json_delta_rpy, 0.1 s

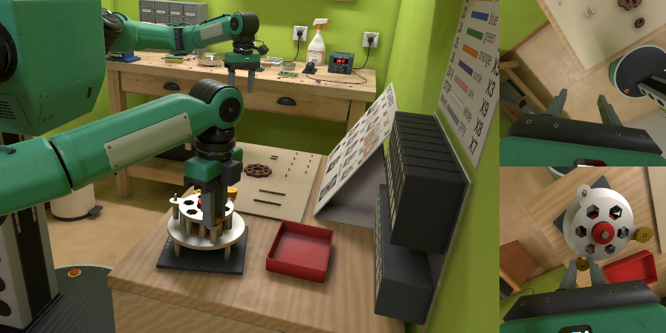R 588 -260 117, 2 0 -100, 34 94 0, 23. L 470 429 184, 0 0 -100, -70 -71 0, 60. Camera 766 -878 503, -17 90 -41, 98 21 6

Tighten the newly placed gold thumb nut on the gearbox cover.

{"right": {"position": {"x": 0.0, "y": -0.1, "z": 0.0}, "rotation": {"roll": 0.3, "pitch": 0.0, "yaw": -8.7}, "grip": 0.18}, "left": {"position": {"x": 0.0, "y": -0.1, "z": 0.0}}}
